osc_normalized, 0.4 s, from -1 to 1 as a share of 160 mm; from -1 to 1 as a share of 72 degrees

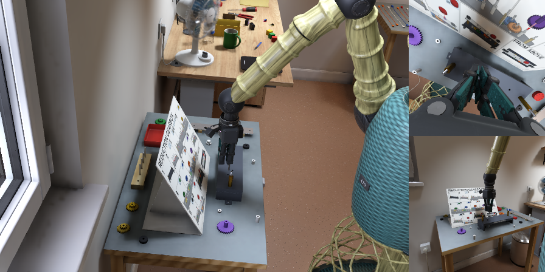R 600 -236 124, -1 0 -100, -7 -100 0, 5. Camera 1021 1069 1123, -21 -81 -55, -98 21 7

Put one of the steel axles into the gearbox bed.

[0.001, -0.002, -0.093, 0.000, 0.002, -0.024, 1.00]
